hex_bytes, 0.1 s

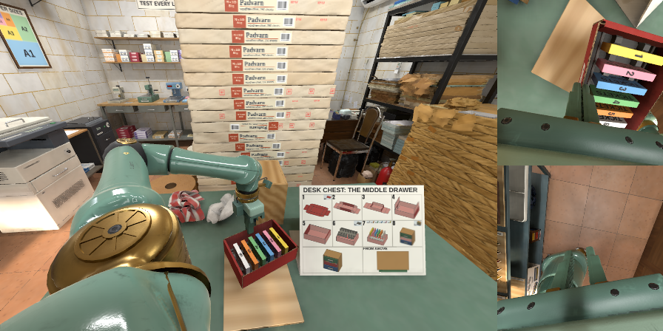R 440 456 -173, 14 98 9, 48 1 -88, 20. L 2 461 418, 4 100 -8, 48 -9 -87, 1. Base. Head 60 29. Camera 621, 0 48 88, 100 0 0

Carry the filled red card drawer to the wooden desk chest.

800800800800800800D067707127E57F282C6B8FFF800800800800800
